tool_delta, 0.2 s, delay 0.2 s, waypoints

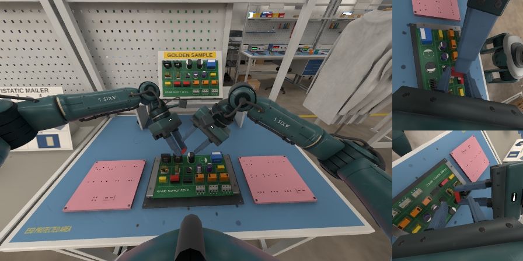R -16 301 304, -61 79 0, -72 -55 43, 46. L -52 332 307, 47 79 -40, -34 -26 -91, 29. Base. Camera 478, 0 63 78, 100 0 0

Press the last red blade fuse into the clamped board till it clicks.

R500500525500500500480 L499500500500500500472 B500500500
